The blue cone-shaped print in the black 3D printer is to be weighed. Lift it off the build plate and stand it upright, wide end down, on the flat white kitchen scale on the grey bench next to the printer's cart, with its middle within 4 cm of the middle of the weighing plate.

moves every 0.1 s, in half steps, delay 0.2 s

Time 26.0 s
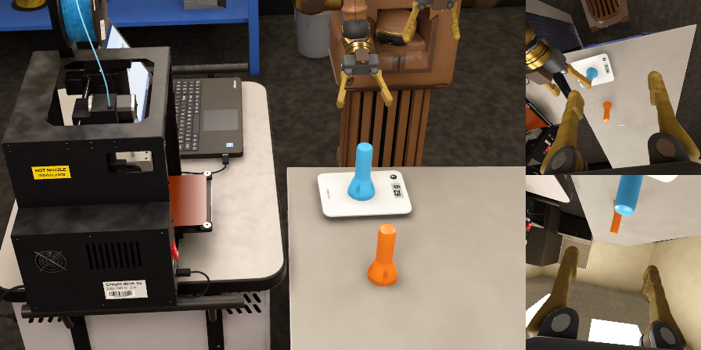C538 R556764656504542409600500504100e544670737 L593729671500600500600500504100e632671741

hold
hold
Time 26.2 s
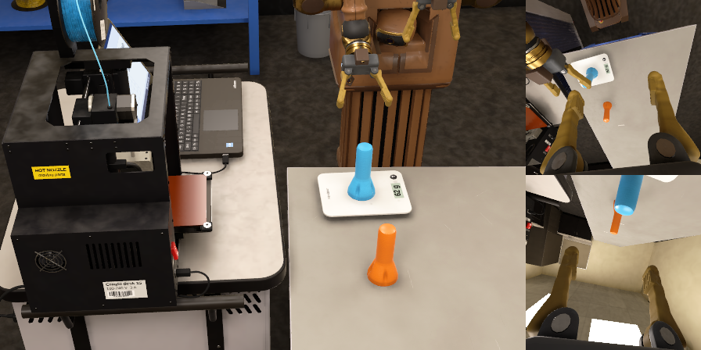C538 R556764656504542409600500504100e544670737 L593729671500600500600500504100e632671741

hold
hold
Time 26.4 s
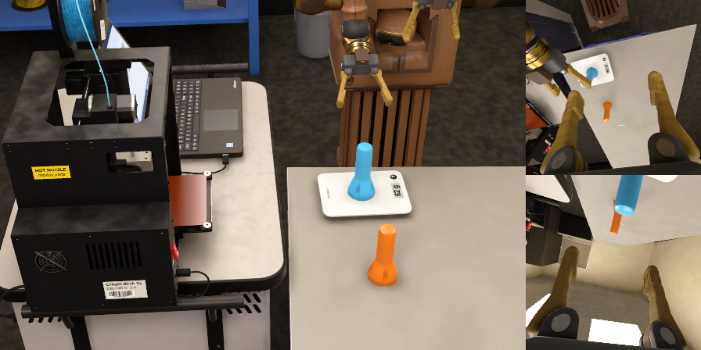C538 R556764656504542409600500504100e544670737 L593729671500600500600500504100e632671741

done
